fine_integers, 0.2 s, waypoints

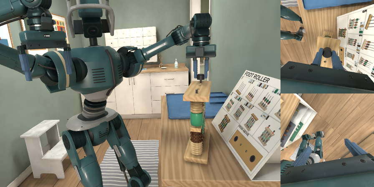R 259 -326 345, 0 0 -100, 0 -100 0, 110. L 506 172 273, 0 0 -100, 96 29 0, 29. Base. Camera 841 -560 408, -66 71 -25, 74 67 -7
25917,-32590,34548,-31414,-2,-8,11000,50621,17235,27278,18663,25236,-3,2861,0,0,0

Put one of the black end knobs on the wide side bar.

25922,-32594,34549,-31414,0,-12,11000,50544,17327,27128,18663,25236,-3,0,2,1,0
